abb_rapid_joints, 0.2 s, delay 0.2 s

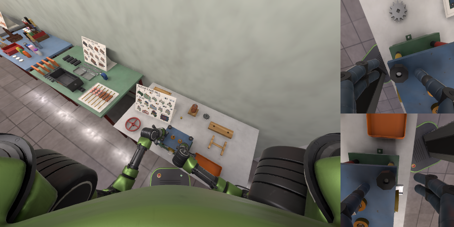R joints -54 -27 115 -39 -79 -100, 266 -84 223, -1 0 -100, -93 37 1, 79, tips 0 -58 146, 12 37 146, -12 38 146. L joints -21 -17 108 24 -58 141, 375 68 221, 0 0 -100, 60 -80 -1, 62, tips 0 39 145, 12 -40 147, -12 -39 147. Torso joints 845. Base. Head 0 60. Camera 98 -1 1094, 50 0 -87, 0 -100 0
T_ROB_R: MoveAbsJ [-53.6,-27.0,115.0,-39.0,-79.5,-100.5], vmax, fine, tool0;
T_ROB_R: g_MoveTo 79.0;
T_ROB_R: Set_thumb [0.0,-58.4,145.6];
T_ROB_R: Set_index [11.5,37.1,146.2];
T_ROB_R: Set_middle [-11.5,38.3,146.5];
T_ROB_L: MoveAbsJ [-21.0,-16.7,107.6,23.6,-58.1,141.1], vmax, fine, tool0;
T_ROB_L: g_MoveTo 61.5;
T_ROB_L: Set_thumb [0.0,39.1,145.4];
T_ROB_L: Set_index [11.5,-39.8,146.8];
T_ROB_L: Set_middle [-11.5,-39.3,146.8];
Set_torso [845.1];
Set_base [0.0,0.0,0.0];
Set_head [-0.1,59.9];

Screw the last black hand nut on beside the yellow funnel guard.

T_ROB_R: MoveAbsJ [-41.8,-32.3,118.1,-24.5,-53.1,-139.3], vmax, fine, tool0;
T_ROB_R: g_MoveTo 59.8;
T_ROB_R: Set_thumb [0.0,-41.3,145.8];
T_ROB_R: Set_index [11.5,33.4,146.3];
T_ROB_R: Set_middle [-11.5,32.9,146.5];
T_ROB_L: MoveAbsJ [-24.0,-17.2,108.0,17.6,-53.8,152.1], vmax, fine, tool0;
T_ROB_L: g_MoveTo 39.0;
T_ROB_L: Set_thumb [0.0,21.2,142.1];
T_ROB_L: Set_index [11.5,-24.7,144.6];
T_ROB_L: Set_middle [-11.5,-24.9,144.6];
Set_head [0.0,59.9];
